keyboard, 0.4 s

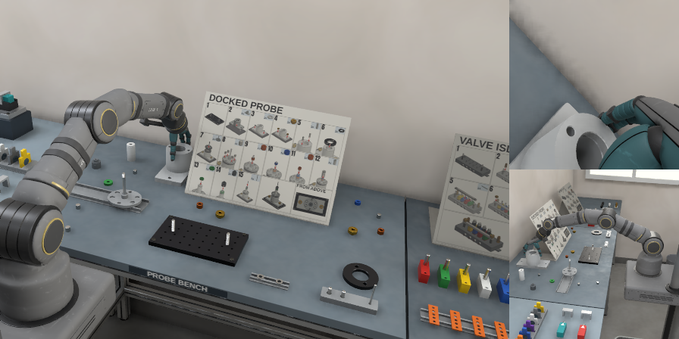R -170 673 1296, 0 100 0, 27 0 96, 79, tips 13 -7 104, 18 87 105, 3 83 105. Base. Camera 1592, 5 48 87, 100 -9 0

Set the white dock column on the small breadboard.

> r20 x20 thumb 2 24 -4 index 0 -17 -1 middle 1 -14 -2
